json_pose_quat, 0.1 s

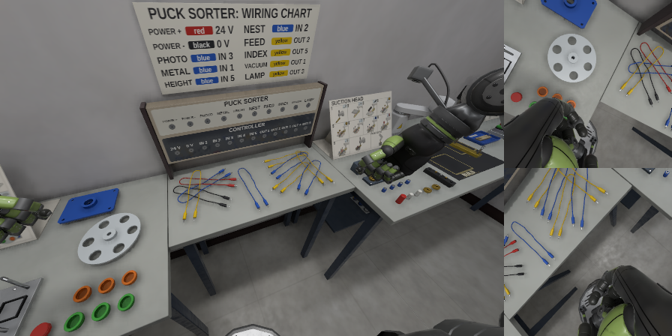R 348 -303 330, -4 87 -49, 37 -44 -82, 13, tips 17 27 107, 17 67 108, 6 43 74, -10 40 66, -21 39 60. L 350 299 332, -5 -87 -49, -37 -44 82, 13, tips 17 -27 107, 17 -67 108, 6 -43 74, -10 -40 66, -22 -39 60. Base. Head -11 41. Camera 103 -16 596, 74 -14 -66, -19 -98 0
{"right": {"position": [0.348, -0.303, 0.330], "rotation": [0.499, -0.845, -0.173, -0.081], "gripper": 0.013, "thumb": [0.017, 0.027, 0.107], "index": [0.017, 0.067, 0.108], "middle": [0.006, 0.043, 0.074], "ring": [-0.010, 0.040, 0.066], "little": [-0.021, 0.039, 0.060]}, "left": {"position": [0.350, 0.299, 0.332], "rotation": [0.500, 0.845, -0.175, 0.076], "gripper": 0.013, "thumb": [0.017, -0.027, 0.107], "index": [0.017, -0.067, 0.108], "middle": [0.006, -0.043, 0.074], "ring": [-0.010, -0.040, 0.066], "little": [-0.022, -0.039, 0.060]}, "base": [0.000, 0.000, 0.000], "head": [-0.193, 0.722]}

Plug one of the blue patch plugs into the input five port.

{"right": {"position": [0.345, -0.301, 0.331], "rotation": [0.498, -0.845, -0.174, -0.082], "ring": [-0.010, 0.040, 0.065], "little": [-0.021, 0.039, 0.059]}, "left": {"position": [0.347, 0.301, 0.333], "rotation": [0.500, 0.844, -0.176, 0.077], "ring": [-0.010, -0.040, 0.065], "little": [-0.021, -0.039, 0.060]}, "base": [0.010, -0.004, -0.013]}
